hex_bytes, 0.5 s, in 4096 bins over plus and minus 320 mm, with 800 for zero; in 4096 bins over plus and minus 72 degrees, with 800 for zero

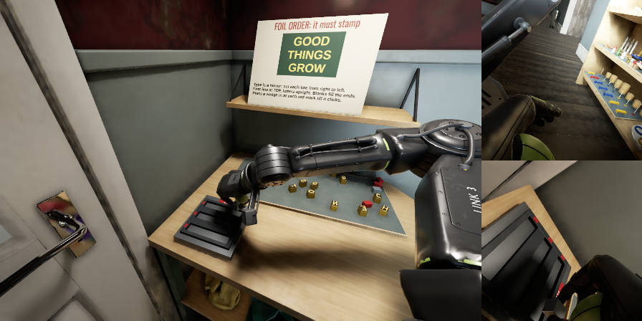R -14 381 396, 14 93 35, -93 0 36, 5, tips 16 32 124, 16 60 125, 7 45 62, -10 43 56, -22 42 51. L -307 897 -331, -18 56 -81, -96 7 26, 96, tips 15 12 123, 21 -106 124, 4 -106 125, -13 -107 122, -28 -104 102. Base. Head -26 31. Camera 1298, 0 51 86, 100 0 0

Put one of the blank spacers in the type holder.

81F7FD88D800800800FFF8007EB80980080C806800800800800800800800800800800800800800800800000800800800800800800800800800800800800800800800800800800800800
